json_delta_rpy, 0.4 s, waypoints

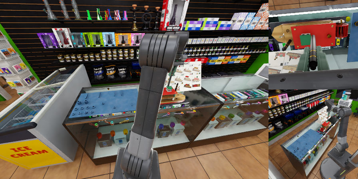R 525 -222 287, 0 1 -100, -22 97 1, 13. Head 4 36. Camera -81 5 579, 81 6 -59, 7 -100 0

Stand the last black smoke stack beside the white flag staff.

{"arm": {"position": {"x": 8.8, "y": -89.9, "z": -17.2}, "rotation": {"roll": -0.3, "pitch": -0.1, "yaw": 0.0}, "grip": 0.00}, "head": {"pan": 0.1, "tilt": 0.0}}
